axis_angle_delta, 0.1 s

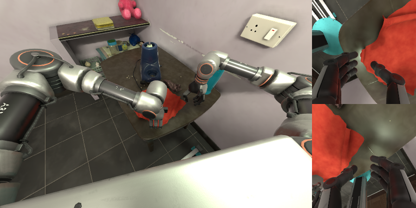R 457 -306 106, -1 5 -100, -27 -96 -5, 31, tips 0 -25 145, 23 24 147, 0 24 147, -23 23 147. L 388 -75 67, 0 0 -100, 97 -26 0, 31, tips 0 26 145, 23 -24 146, 0 -23 146, -23 -23 146. Base. Head -12 53. Camera 122 -16 596, 58 -13 -80, -21 -98 0

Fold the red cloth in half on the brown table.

right position: 0.9 0.6 0.4; rotation: -0.67 -0.23 0.71 2.8; gripper: 3.1; thumb: 0.0 0.1 0.0; index: 0.0 0.0 0.0; middle: 0.0 0.0 0.0; ring: 0.0 0.0 0.0
left position: 0.0 0.0 0.0; gripper: 3.2; thumb: 0.0 0.0 0.0; index: 0.0 0.0 0.0; middle: 0.0 0.0 0.0; ring: 0.0 0.0 0.0
base: 0.0 0.0 0.0
